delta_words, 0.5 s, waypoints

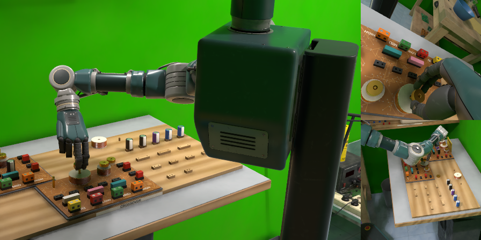R -240 631 1293, 0 100 0, 36 0 -93, 19, tips 15 30 124, 24 64 126, 6 64 125, -10 43 56, -22 42 51. Base. Camera 705, 2 36 93, 100 -4 0

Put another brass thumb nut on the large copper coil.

R right 2 down 8 near 1 tipaway 0 close 14t500508498i500498499m500496498r500500500l501499501 B500500500
